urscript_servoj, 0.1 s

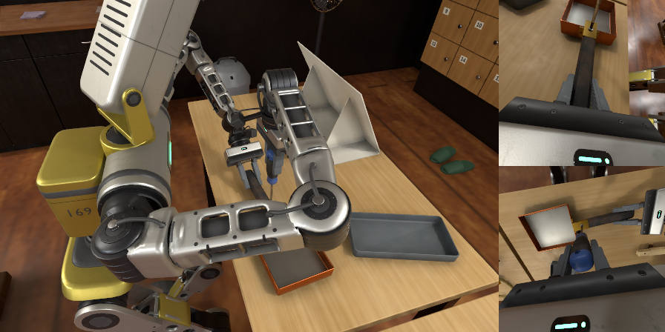R joints 102 13 -78 102 -75 102 -99, 343 12 215, -1 0 -100, -20 98 0, 33. L joints -65 111 27 130 -22 13 -98, 320 133 35, 16 -80 -57, -98 -20 0, 29. Torso joints 301. Base. Camera 177 -550 732, 14 73 -67, 98 -18 1
servoj([1.7843, 0.2232, -1.3605, 1.7868, -1.3014, 1.7731, -1.7286]) # right
rq_move(179) # right
servoj([-1.1371, 1.9456, 0.4752, 2.2616, -0.3799, 0.2272, -1.7081]) # left
rq_move(187) # left
set_torso([0.301])
set_base([0.000, 0.000, 0.0000])

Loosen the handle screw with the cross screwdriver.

servoj([1.7886, 0.2229, -1.3639, 1.7870, -1.2985, 1.7702, -1.6795]) # right
rq_move(255) # right
servoj([-1.1363, 1.9455, 0.4752, 2.2615, -0.3801, 0.2293, -1.7083]) # left
rq_move(255) # left
set_base([0.000, 0.000, 0.0001])
